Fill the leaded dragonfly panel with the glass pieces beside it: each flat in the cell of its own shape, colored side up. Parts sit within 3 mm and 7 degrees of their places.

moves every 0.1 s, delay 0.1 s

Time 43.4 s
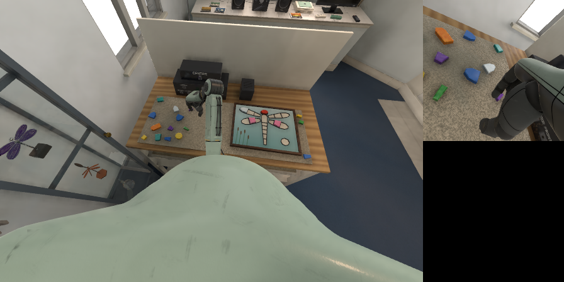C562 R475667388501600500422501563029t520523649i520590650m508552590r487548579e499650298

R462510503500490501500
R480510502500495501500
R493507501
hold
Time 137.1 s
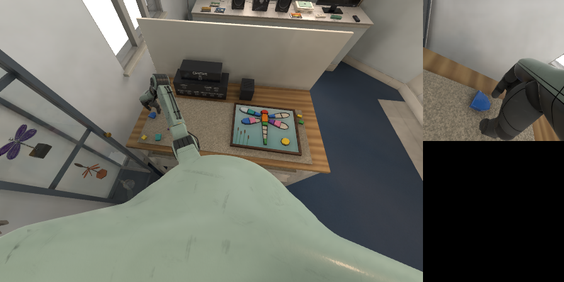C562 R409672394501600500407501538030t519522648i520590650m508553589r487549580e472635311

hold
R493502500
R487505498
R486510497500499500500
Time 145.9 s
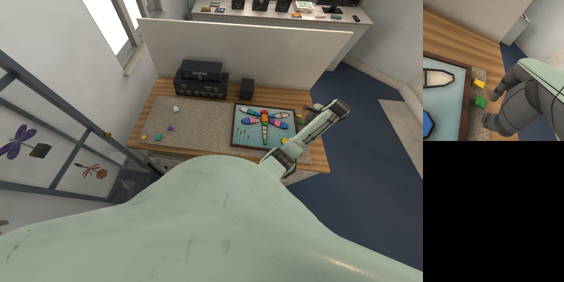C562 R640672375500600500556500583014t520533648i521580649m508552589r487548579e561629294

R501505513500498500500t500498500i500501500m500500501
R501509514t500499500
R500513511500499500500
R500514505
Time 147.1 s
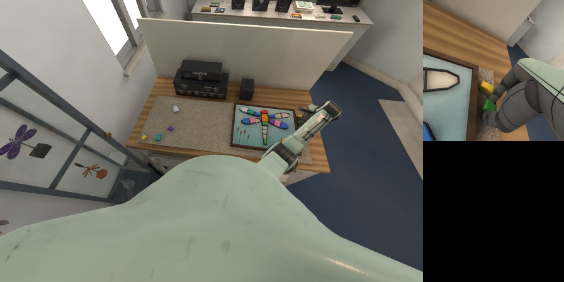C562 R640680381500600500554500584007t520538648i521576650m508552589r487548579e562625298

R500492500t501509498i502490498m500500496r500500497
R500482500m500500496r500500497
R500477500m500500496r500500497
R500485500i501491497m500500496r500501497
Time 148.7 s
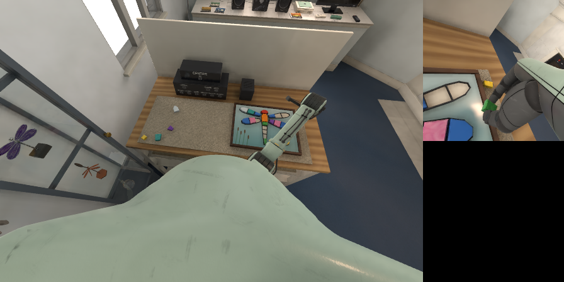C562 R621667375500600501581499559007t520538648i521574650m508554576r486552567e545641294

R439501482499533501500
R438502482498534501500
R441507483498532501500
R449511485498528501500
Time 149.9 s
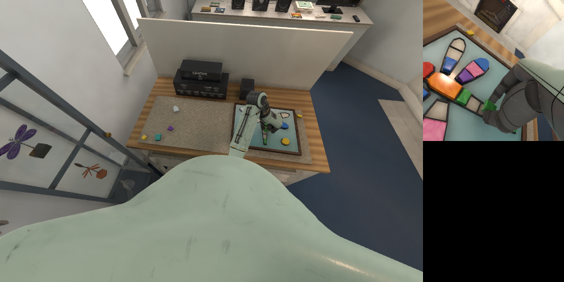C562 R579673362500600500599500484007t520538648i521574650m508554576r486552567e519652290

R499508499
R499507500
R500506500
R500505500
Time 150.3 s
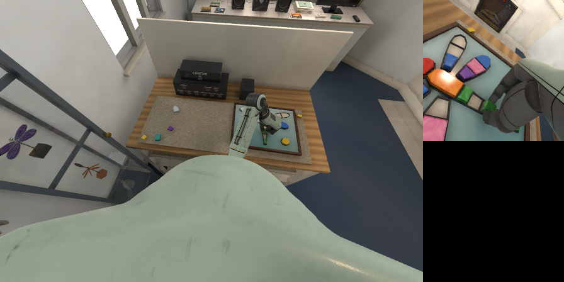C562 R579676362500600500599500484007t520538648i521574650m508554576r486552567e518653289

R500503500500501500500
R500502500t501507498i501493498
R500500500t500502499i500498499
Rt500499500i500501500
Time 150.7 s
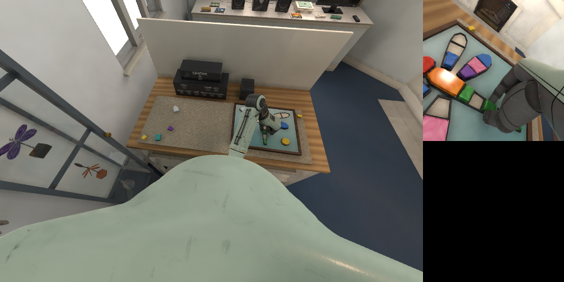C562 R579677362500600500599500483007t520538648i521574650m508554576r486552567e518653289

hold
Rt500499500i500501500
hold
Rt500498500i500502500
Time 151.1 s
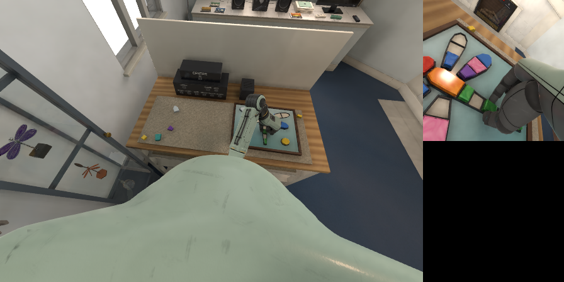C562 R579677362500600500599500483009t519537648i521576650m508554576r486552567e518653289

R500498500
R500491500
R498484500500499500500t500499500m500499505r500498504
R492483500500496500500t500499500i499500500m500499507r500497507
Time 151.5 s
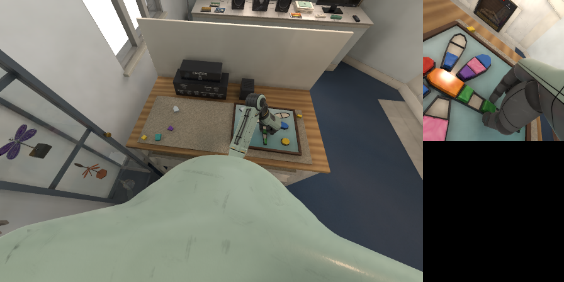C562 R579675362500600500599500483012t519535648i521578650m508554576r486552567e518653289

R482485500500492500500t500497500i499502500m500500507r500497508
R462487500500484500500t500495500i499505500m500497505r500499507
R443490501499477500500m500498505
R433494501499475500500r500500503
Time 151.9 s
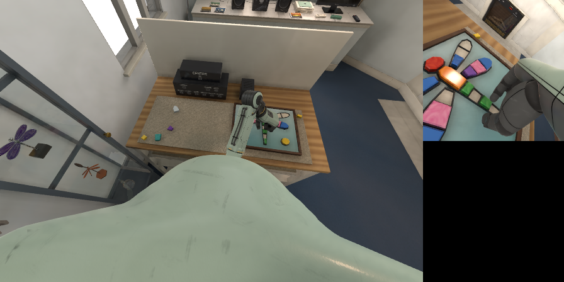C562 R569669361500600501600500497015t519532648i520580650m509552584r487549576e514654287

R430498501500474501500m499501502
R430500501500475501500m499501502
R430500501500477501500
R430500501500478501500m500501502
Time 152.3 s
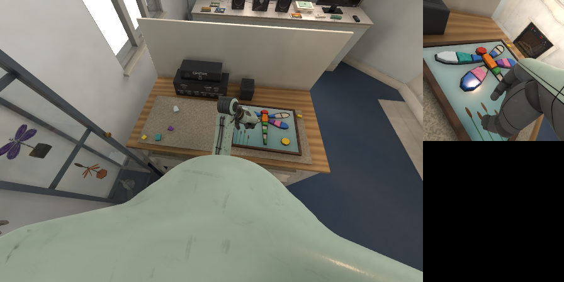C562 R540667362501600500594499535019t519530648i520583650m508551588r487549579e504659277

R430500501500480501500
R430500501499481501500
R430500501499482502500
R430500501500484502500
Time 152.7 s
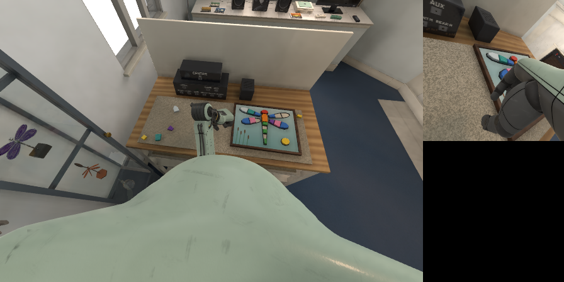C562 R509667362502600500579499562019t519530648i520584650m508552589r487549579e497661272

R429500501500486502500
R429500501499487501500
R430500502500488501500
R430501502500490502500
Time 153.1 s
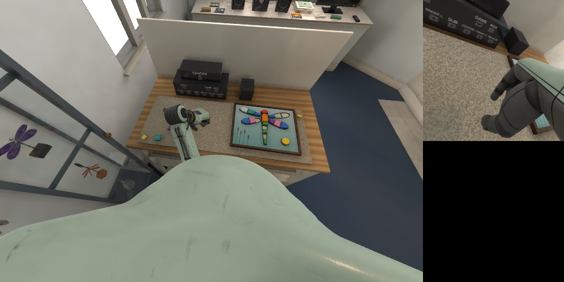C562 R478666362501600500563499578019t519530648i520584650m508552589r487549579e489660272

R430502502500492502500
R434505501500494501500
R442509501500495501500
R460511501
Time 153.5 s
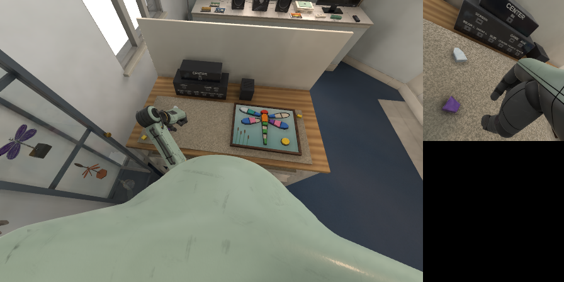C562 R448668363501600500553499585019t519530648i520584650m508552589r487549579e478657276

R479511501500498501500
R492507500
hold
hold
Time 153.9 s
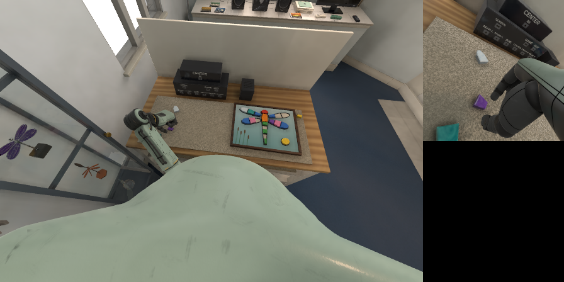C562 R436672363501600500550499587019t519530648i520584650m508552589r487549579e474656277

hold
R500503507
R500506514
R500509514500499501500
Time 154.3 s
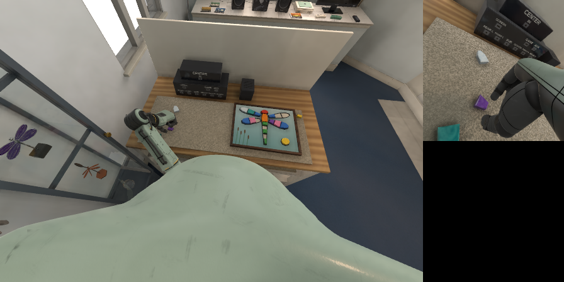C562 R436672364500600500550500587019t519530648i520584650m508552589r487549579e474655277

R500512511
R500514506
R500513501t500501500i500498500
R500510499t500504500i500495500
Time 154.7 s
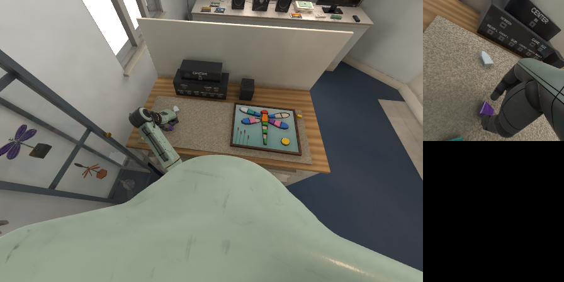C562 R436678369500600500549500587019t519530648i520584650m508552589r487549579e474655279

R500506500t500507500i501492500
Rt500510500i501493500
Rt500503500i501494500
Rt500498500i500497499
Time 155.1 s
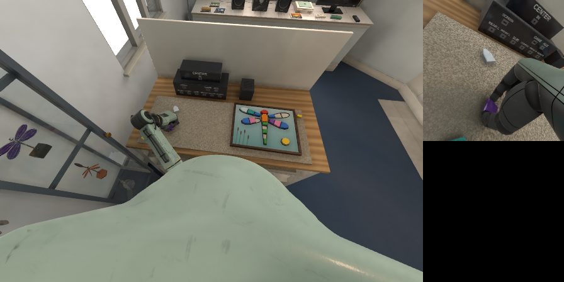C562 R436680369500600501549500587011t519536648i520579651m508552589r487549579e475656278

Rt501502499i501493498m500500499r500500499
R500498499t501507498i501490497m500500496r500500496
R500492499t501510498i501490498
R500483500m500500496r500500496
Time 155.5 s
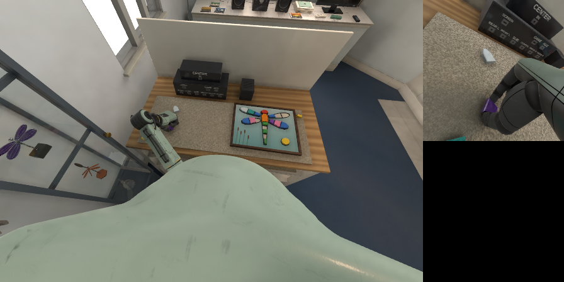C562 R436679368500600500549500587010t519535648i521576650m508552587r487549577e475656278

R500478500t501507499i501495499m500500496r500500497
R500485500t501503499i501497499m500500496r500500497
R500495500m500500496r500501497
Ri500496499
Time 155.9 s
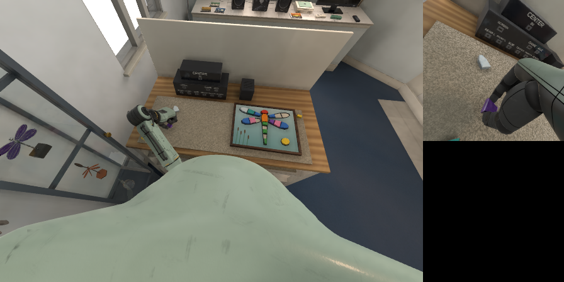C562 R436673368499600500549500587010t519535649i521577650m508553583r487549573e473654280

Rt500504499
R501499500
R508493501500499500500
R518488502500498500500
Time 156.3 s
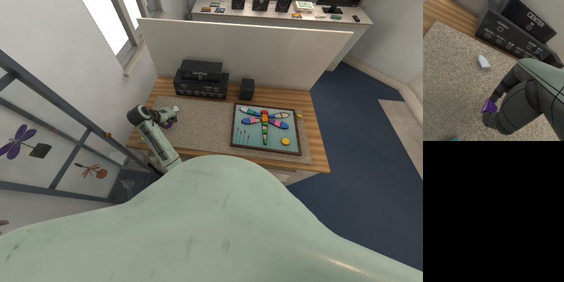C562 R437672369500600500549500587010t520535648i521577650m508552580r487550571e473654280

R536488503500495500500
R554491505500493500500t501505499
R563494507500492500500
R565497507500491500500t501506499i501495499
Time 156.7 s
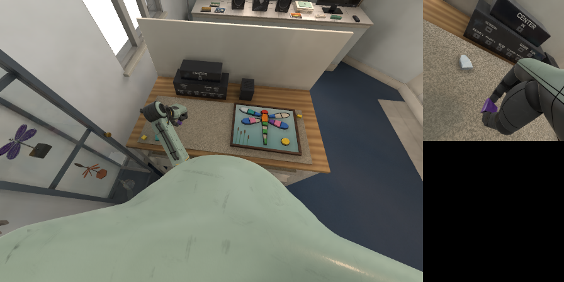C562 R455667371499600500541500591010t520535648i521577650m508552580r487550571e481657279

R564499506500491499500t500507499i501494499m500501498r500501499
R563500506500492499500t500508498i501492498r500501498
R563500506500492500500t500509498i501491498m500501497r500501498
R563500506500492500500i501490497r500501498
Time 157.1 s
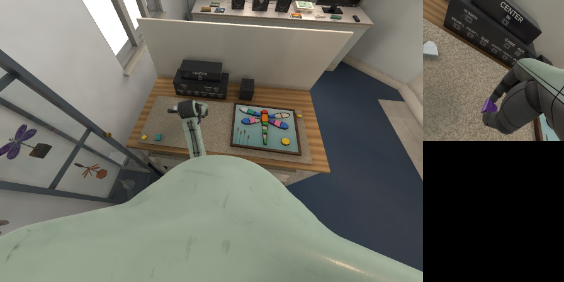C562 R483667374499600500528501596010t519536648i521576650m508553578r487551570e493660275

R563500506501492499500t501510497i501489497m500500498
R563501506501492499500
R563501506500492499500
R565499507500492499500
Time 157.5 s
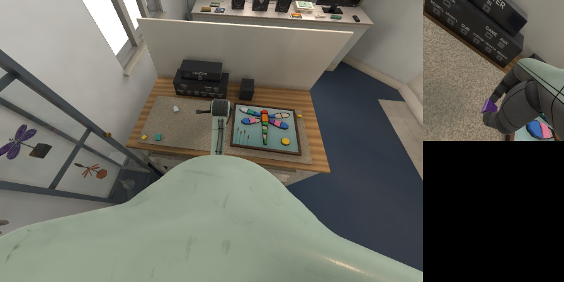C562 R512667376499600500516500599010t519536648i521576650m508554576r487551568e503660276

R566500507500492500500
R566500507500492500500
R565500506500491499500
R565501506501491499500
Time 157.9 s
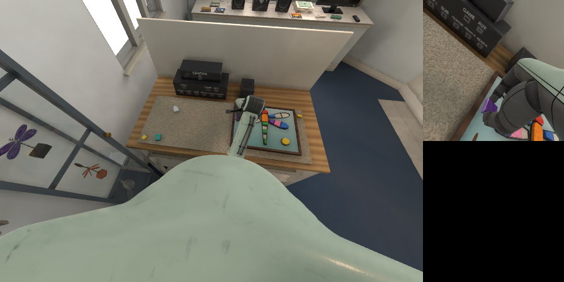C562 R541667380499600499502501600010t519536648i521576650m508554576r487552568e515657282

R563505506501492500500
R558508506500493500500
R542510504500495499500
R523511502
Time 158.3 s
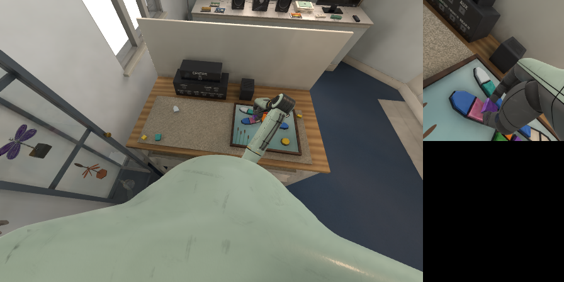C562 R565670382499600499491500600009t519536648i521576650m508554576r487552568e530650289

R508508501501499499500
Rt502509498i502491498r500500499
Rt502506499i501494499
Rt501504499i500496499m500500501r500500501
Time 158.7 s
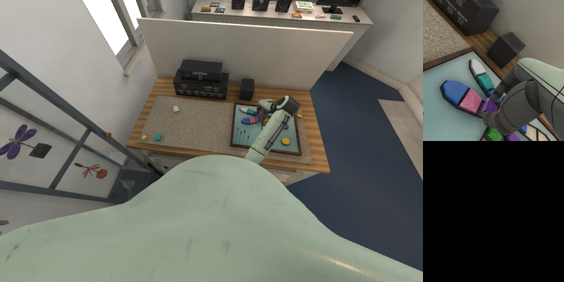C562 R571673383500600500488500599010t520536648i521576650m508554576r487552568e533649290

Ri500495499m500500503r500499503
R500502500500501500500
R500506500500502500500m500500503r500499502
R500507500500502500500
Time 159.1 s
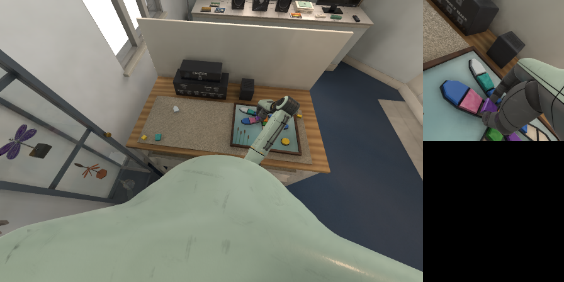C562 R571673383500600500488500599010t520536648i521577651m508553578r487551570e533649289

R500507500
R500506500
R500505500
R500503500
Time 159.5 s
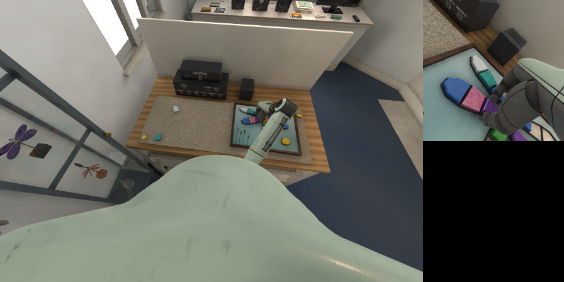C562 R571677383500600500490500600010t520536648i521577651m508553580r487550571e532650288

R500502499r500500501
Rt500502500i500498500
Rt500499500i500501500r500500499
R500500500r500500499
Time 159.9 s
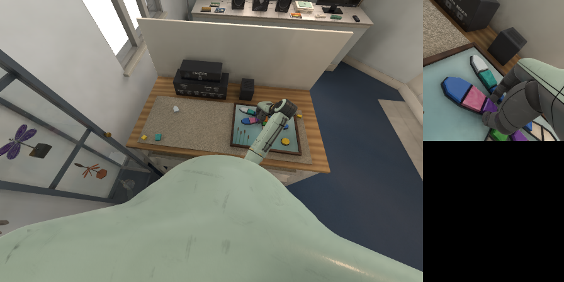C562 R571677383500600500490500600011t520536648i520577651m508553580r487550571e532650288

Rt500499500i500501500
Rt500499500i500501500
Rt500498500i499502500
Ri499503500
R500494500
